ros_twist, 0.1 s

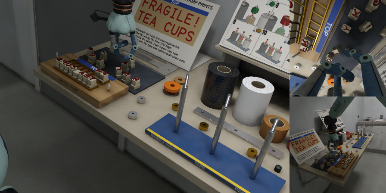R 482 -17 83, -2 -1 -100, 100 -1 -2, 38, tips 0 28 102, 23 13 147, -23 13 147. Base. Camera -232 -695 589, 66 50 -56, 66 -74 11

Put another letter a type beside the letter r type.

twist: {linear: {x: 0.082, y: 0.000, z: -0.056}, angular: {x: 0.06, y: -0.03, z: 1.33}}
gripper: {position: 0.038}
thumb: {thumb_x: 0.000, thumb_y: 0.000, thumb_z: 0.000}
index: {index_x: 0.000, index_y: 0.000, index_z: 0.000}
middle: {middle_x: 0.000, middle_y: 0.000, middle_z: 0.000}
cmd_vel: {linear: {x: 0.000, y: 0.000}, angular: {z: 0.00}}
